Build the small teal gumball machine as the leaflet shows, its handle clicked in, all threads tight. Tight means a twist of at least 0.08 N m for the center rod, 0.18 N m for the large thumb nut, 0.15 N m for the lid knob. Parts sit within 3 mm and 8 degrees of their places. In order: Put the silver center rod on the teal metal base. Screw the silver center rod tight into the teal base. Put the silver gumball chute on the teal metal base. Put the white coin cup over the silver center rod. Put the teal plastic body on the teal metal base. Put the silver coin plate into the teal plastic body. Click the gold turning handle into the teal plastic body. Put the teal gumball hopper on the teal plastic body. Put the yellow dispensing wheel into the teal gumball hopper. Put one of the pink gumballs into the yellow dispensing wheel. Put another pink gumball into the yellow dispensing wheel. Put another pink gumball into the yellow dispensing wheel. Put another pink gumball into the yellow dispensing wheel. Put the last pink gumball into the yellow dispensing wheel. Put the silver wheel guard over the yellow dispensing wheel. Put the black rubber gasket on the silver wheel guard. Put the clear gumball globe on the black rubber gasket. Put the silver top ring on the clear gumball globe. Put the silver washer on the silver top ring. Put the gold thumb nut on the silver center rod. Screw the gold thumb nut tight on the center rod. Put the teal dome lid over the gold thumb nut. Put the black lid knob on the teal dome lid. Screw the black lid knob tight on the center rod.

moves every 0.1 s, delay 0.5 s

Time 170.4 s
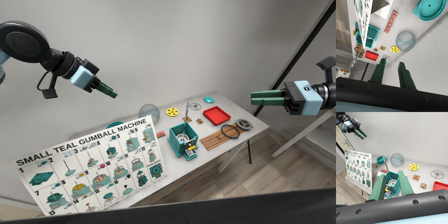C542 R571555328417535543546500589030e648544234 L450558339544582537435500576031e372521265

B500504498
B499505497
B499505497
B500506497
B500507496
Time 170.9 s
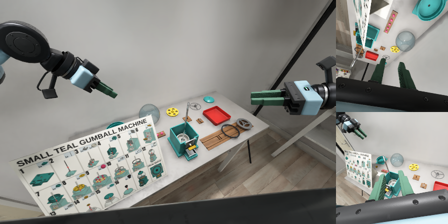C542 R571555328417534543546500589030e647544234 L450558339543582537435500576031e372521265

B499507496
B499508496
B500509496
B500509495
B499509494
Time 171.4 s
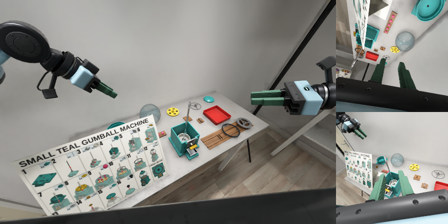C542 R571555328417534543546500589030e647544234 L450557339543582537435500576031e372521265

B499510494
B499510495
B499510495
B500511494
B500511494
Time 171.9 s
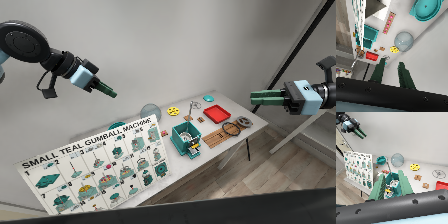C542 R571555328417535543546500589030e647544234 L450558339543582537435500576031e372521265

B499511494
B499510494
B499510494
B500510495
B500510495
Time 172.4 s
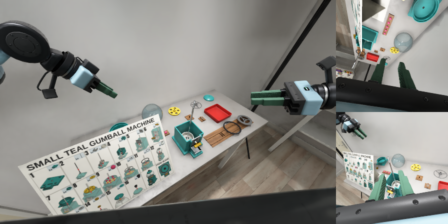C542 R571555328417534543546500589030e648544234 L450558339543582537435500576031e373521265

B499509495
B499509495
B499508496
B500508496
B500507496
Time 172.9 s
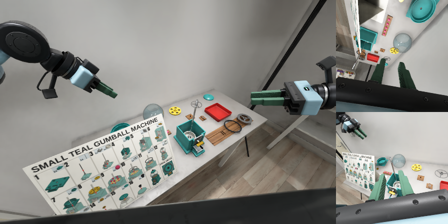C542 R571555328417534543546500589030e647544234 L450558339543582537435500576031e372521265

B500506496
B499505497
B499505498
B500504498
B500503498
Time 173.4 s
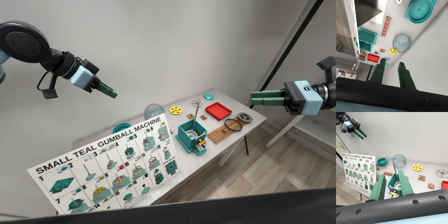C542 R571555328417534543546500589030e647544234 L450558339543582537435500576031e372521265

hold
hold
hold
hold
hold
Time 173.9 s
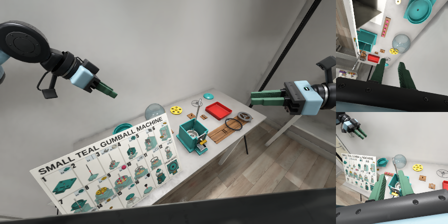C542 R571555328417535543546500589030e648544234 L450558339544582537435500576031e373521265

hold
hold
hold
hold
hold
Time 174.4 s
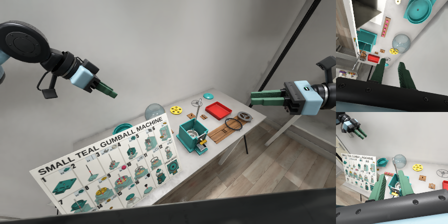C542 R571555328417534543546500589030e647544234 L450558339543582537435500576031e372521265

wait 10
L499505500
L497511500
L495519501
L493526502
L492534502500501500500
L491539502e494515498
L490541502
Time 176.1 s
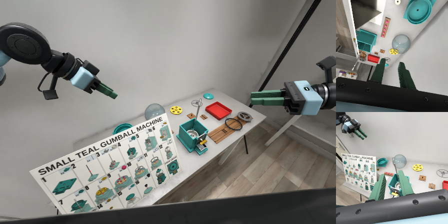C542 R571555328417534543546500589030e647544234 L449561340544582537435500576031e372522265

L490541501500501500500
L490541501
L489542502e497514499
L489542502
L490542502
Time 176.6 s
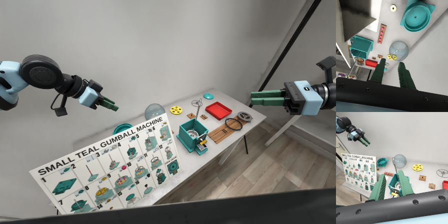C542 R571555328417534543546500589030e647544234 L445578341544582537436500577031e369530264

L492547502500501500500
L494549503e503517508
L498549504
L501546503
L503535503
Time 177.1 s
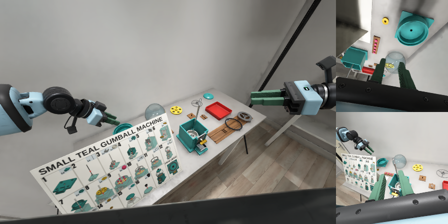C542 R571555328417534543546500589030e647544234 L440602342544582536436500577031e367540264

L503525502
L502513501
hold
L500500500
hold
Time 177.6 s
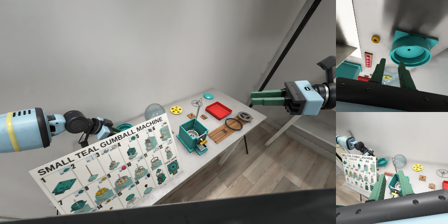C542 R571555328417534543546500589030e647544234 L439626343545582536437500578031e370549269

L500500501500500500503
L501502502
L503505502500500500494
L504508504
L505510505500500500494
L507512505e509503510
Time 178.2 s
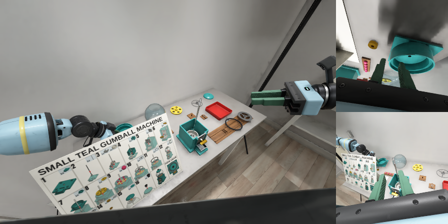C542 R571555328417534543546500589030e647544234 L439630344545582536437500578034e371551270

L507513505
L506511505
L504510504
L503505503
L502504501
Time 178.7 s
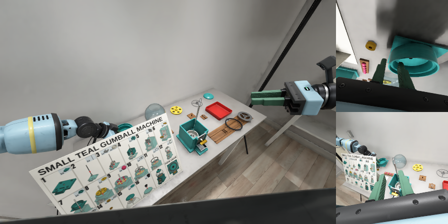C542 R571555328417534543546500589030e647544234 L442635346545582536437500578027e374553274

hold
hold
hold
L500500500500500500473
hold
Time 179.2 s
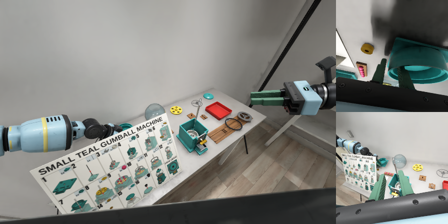C542 R571555328417534543546500589030e647544234 L444639348545582536437500578027e377555277

hold
hold
hold
hold
L500498500
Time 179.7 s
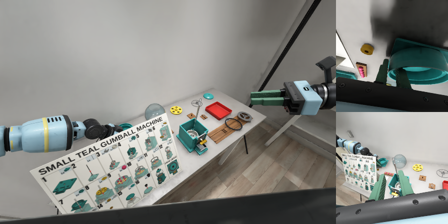C542 R571555328417534543546500589030e647544234 L444639348545582536437500578012e377555277

L500495500
L500489501
L500484501
L500476500
L500469500
L500463500e494481495
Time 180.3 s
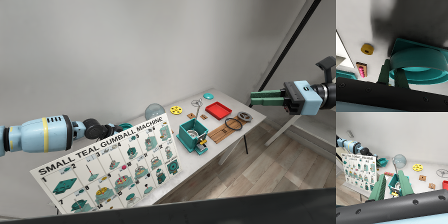C542 R571555328417534543546500589030e647544234 L444638348545582536437501578012e377555277

L500459500
L500457500
L500454502
L500456501e498480494
L501456500
